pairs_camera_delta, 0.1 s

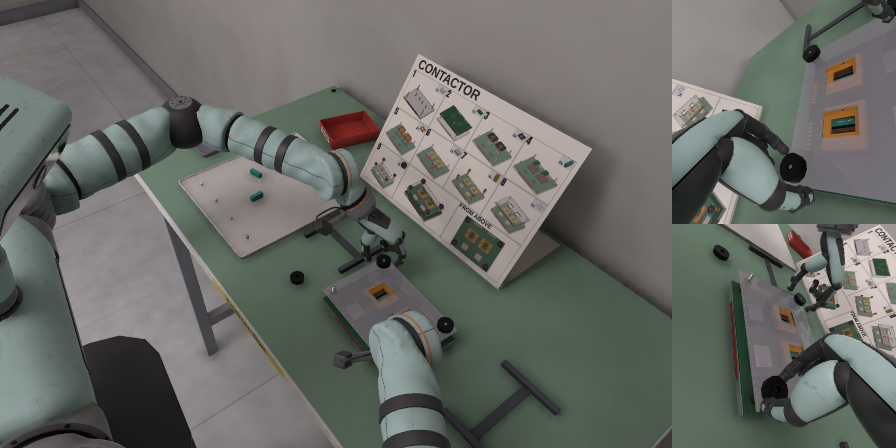R 91 209 822, 1 72 69, 20 -68 71, 11, tips 13 24 104, 12 58 105, 5 38 53. L 88 66 971, 0 71 71, -97 -16 17, 27, tips 13 -12 105, 12 -66 106, 6 -36 62. Base. Camera 1647, 0 -71 -70

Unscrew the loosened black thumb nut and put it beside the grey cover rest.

R: position x=+0 y=+0 z=+1 rotation rx=+0.5 ry=-16.4 rz=-15.4 grip=-11 thumb thumb_x=+0 thumb_y=+11 thumb_z=-3 index index_x=+2 index_y=-14 index_z=-4 middle middle_x=+0 middle_y=+0 middle_z=+0 | L: position x=+0 y=+0 z=+0 grip=+1 thumb thumb_x=+0 thumb_y=+0 thumb_z=+0 index index_x=+0 index_y=+1 index_z=+0 middle middle_x=+0 middle_y=+0 middle_z=+0 | base forward=+0 left=+0 turn_left=+0.0
